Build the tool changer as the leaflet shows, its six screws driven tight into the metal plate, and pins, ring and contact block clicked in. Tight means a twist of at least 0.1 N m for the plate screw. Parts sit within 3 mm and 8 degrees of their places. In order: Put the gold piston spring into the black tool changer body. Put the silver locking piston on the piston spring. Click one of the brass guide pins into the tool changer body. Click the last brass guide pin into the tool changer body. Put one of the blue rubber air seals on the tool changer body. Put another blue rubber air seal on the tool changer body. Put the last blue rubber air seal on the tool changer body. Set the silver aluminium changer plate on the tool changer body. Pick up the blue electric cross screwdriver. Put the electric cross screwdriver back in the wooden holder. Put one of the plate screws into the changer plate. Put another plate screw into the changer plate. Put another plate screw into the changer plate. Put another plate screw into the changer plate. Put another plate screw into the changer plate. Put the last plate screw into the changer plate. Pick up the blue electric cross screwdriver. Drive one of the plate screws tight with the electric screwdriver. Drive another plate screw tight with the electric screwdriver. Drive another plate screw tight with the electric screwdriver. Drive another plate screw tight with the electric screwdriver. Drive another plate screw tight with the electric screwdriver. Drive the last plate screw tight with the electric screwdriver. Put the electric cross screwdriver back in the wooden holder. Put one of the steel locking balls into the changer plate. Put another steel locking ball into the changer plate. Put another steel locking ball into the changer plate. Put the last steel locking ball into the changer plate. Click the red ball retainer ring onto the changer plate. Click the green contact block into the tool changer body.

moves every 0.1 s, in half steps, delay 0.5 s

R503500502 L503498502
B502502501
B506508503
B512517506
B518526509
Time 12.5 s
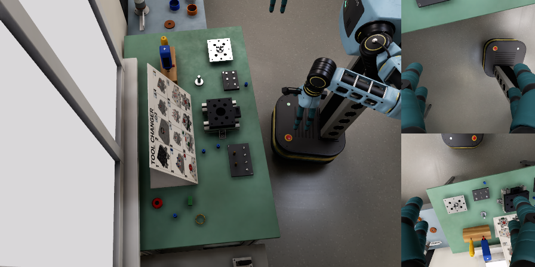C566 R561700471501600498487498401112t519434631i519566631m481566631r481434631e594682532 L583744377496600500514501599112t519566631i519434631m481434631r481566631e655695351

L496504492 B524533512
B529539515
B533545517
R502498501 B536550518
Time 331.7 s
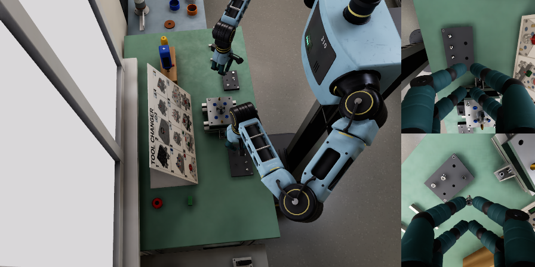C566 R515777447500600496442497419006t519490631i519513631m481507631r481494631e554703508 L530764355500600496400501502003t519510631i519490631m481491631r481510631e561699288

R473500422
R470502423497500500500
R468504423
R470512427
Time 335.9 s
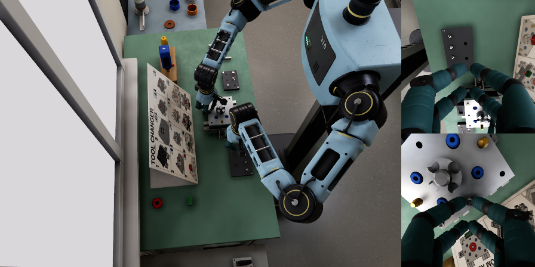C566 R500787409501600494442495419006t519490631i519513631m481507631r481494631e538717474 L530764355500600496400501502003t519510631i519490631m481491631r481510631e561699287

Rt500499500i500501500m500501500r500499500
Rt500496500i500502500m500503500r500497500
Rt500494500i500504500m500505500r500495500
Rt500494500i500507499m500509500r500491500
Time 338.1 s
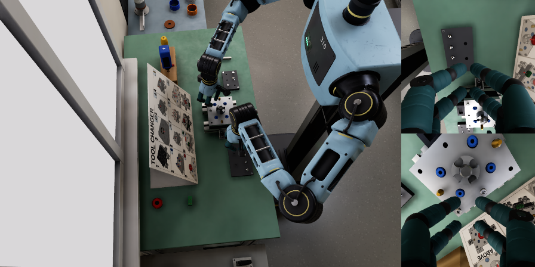C566 R504779418499600494442495419018t519483631i519517631m481517631r481483631e541714485 L530764355500600496400501502003t519510631i519490631m481491631r481510631e561699287

R537546580504500498500
R534564565
R527570550
R520564537
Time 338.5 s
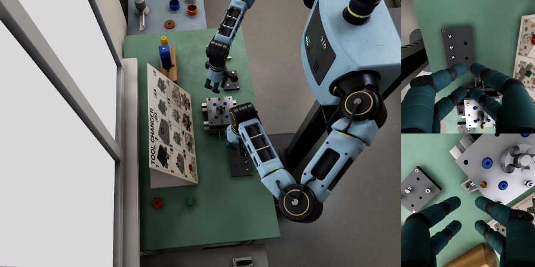C566 R512781434499600496442496419018t519483631i519517631m481517631r481483631e549710499 L530764355500600496400501502003t519510631i519490631m481491631r481510631e561699287

R515554526
R512538517e503504500
R510524510
hold
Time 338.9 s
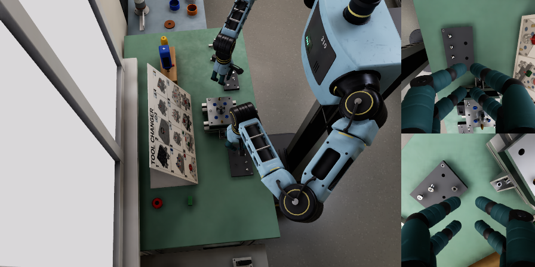C566 R518792447500600497441498419018t519483631i519517631m481517631r481483631e556709505 L530764355500600496400501502003t519510631i519490631m481491631r481510631e561699287

hold
hold
hold
hold
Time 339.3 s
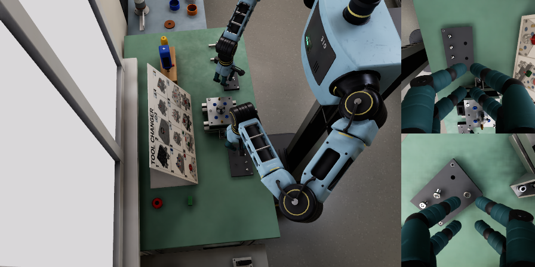C566 R520799450500600498442498419018t519483631i519517631m481517631r481483631e557710505 L530764355500600496400501502003t519510631i519490631m481491631r481510631e561699287

R501500498
hold
hold
R501498498
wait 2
R501502498
R501504498
R501508498
R503512500
R503514500
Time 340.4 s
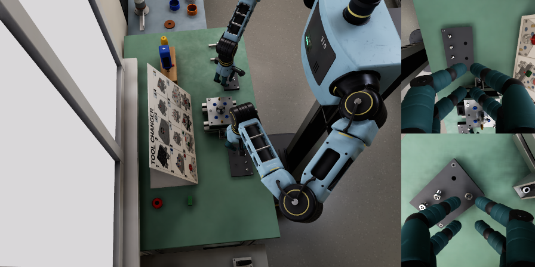C566 R520799450500600498442498419018t519483631i519517631m481517631r481483631e557710505 L530764355500600496400501502003t519510631i519490631m481491631r481510631e561699287

R503516500
R501512498
R501510498
hold
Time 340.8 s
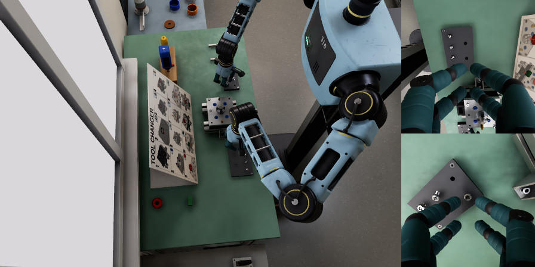C566 R520800450500600497442498419018t519483631i519517631m481517631r481483631e557711504 L530764355500600496400501502003t519510631i519490631m481491631r481510631e561699287

R501502498
R500500500
hold
hold
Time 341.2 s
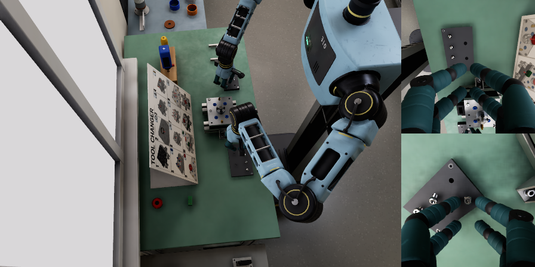C566 R520803450500600498441498419018t519483631i519517631m481517631r481483631e557712503 L530764355500600496400501502003t519510631i519490631m481491631r481510631e561699287

hold
R503500500
R504500501
hold
R503500502
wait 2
R503500500
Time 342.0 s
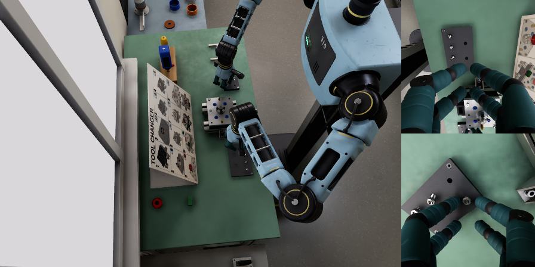C566 R520803450500600497442498419018t519483631i519517631m481517631r481483631e557712503 L530764355500600496400501502003t519510631i519490631m481491631r481510631e561699287

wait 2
Rt500506500i500495500m500495500r500505500
hold
Rt500506500i500495500m500495500
Rt500506500i500495500m500495500r500505500
Rt500501500i500499500m500495500r500505500
